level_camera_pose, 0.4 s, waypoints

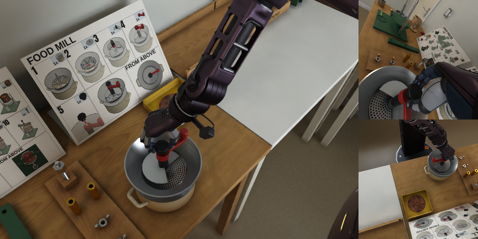R -44 598 381, 0 100 0, -99 0 -11, 28, tips 12 16 105, 20 57 105, 5 56 105, -8 36 47, -18 35 43. Base. Camera 804, 0 79 61, 100 0 0
R489650345500600500401500489028t500500500i500500500m500500500r500500500l500500500 B500500500

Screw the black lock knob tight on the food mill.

R489649345500600500419500559013t506528491i498486496m500489496r500499500
